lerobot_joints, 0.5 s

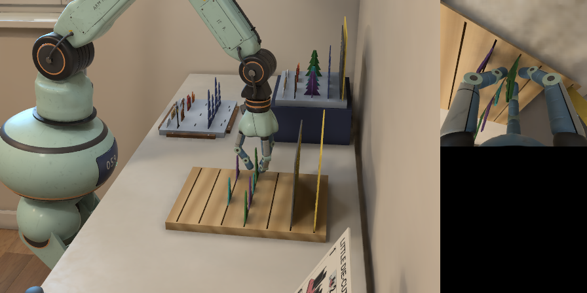R joints 9 34 102 2 36 -9, 486 -77 58, 1 0 -100, 100 -2 1, 21, tips 0 -20 147, 16 9 146, -16 9 146. Torso joints 282. Base. Camera 629 -1349 712, -17 89 -43, 98 17 -3
{"j1.pos": 8.7, "j2.pos": 34.1, "j3.pos": 101.8, "j4.pos": 2.0, "j5.pos": 36.4, "j6.pos": -9.4, "grip.pos": 15, "thumb_x.pos": 0.0, "thumb_y.pos": -20.0, "thumb_z.pos": 147.0, "index_x.pos": 15.9, "index_y.pos": 8.8, "index_z.pos": 146.3, "middle_x.pos": -15.5, "middle_y.pos": 9.2, "middle_z.pos": 146.1, "t1.pos": 282.2, "forward.pos": 0.0, "left.pos": 0.0, "turn_left.pos": 0.0}

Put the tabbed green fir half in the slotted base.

{"j1.pos": 8.7, "j2.pos": 34.0, "j3.pos": 101.8, "j4.pos": 2.0, "j5.pos": 36.3, "j6.pos": -9.4, "grip.pos": 8, "thumb_x.pos": 0.0, "thumb_y.pos": -13.9, "thumb_z.pos": 146.4, "index_x.pos": 11.4, "index_y.pos": 6.2, "index_z.pos": 146.9, "middle_x.pos": -11.3, "middle_y.pos": 6.6, "middle_z.pos": 146.8, "t1.pos": 282.2, "forward.pos": 0.0, "left.pos": -0.1, "turn_left.pos": 0.0}
